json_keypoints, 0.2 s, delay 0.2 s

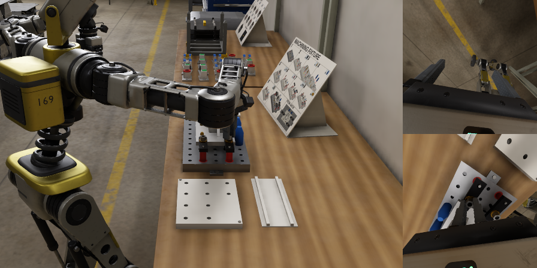R 388 -337 99, 0 0 -100, -100 -2 0, 16. L 322 321 182, 0 0 -100, 0 -100 0, 110. Base. Camera -603 -1215 690, 64 65 -41, 72 -70 2
{"right": {"points": [388.4, -336.8, 219.2, 406.1, -336.1, 99.2, 370.1, -337.0, 99.3]}, "left": {"points": [321.9, 321.2, 301.5, 321.9, 256.2, 181.5, 321.9, 386.2, 181.5]}, "base": [0.0, 0.0, 0.000]}

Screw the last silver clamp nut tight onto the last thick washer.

{"right": {"points": [388.7, -337.6, 218.2, 396.6, -343.3, 98.1, 380.2, -331.8, 98.2]}, "left": {"points": [322.2, 320.8, 301.5, 322.2, 256.0, 181.4, 322.1, 386.0, 181.6]}}
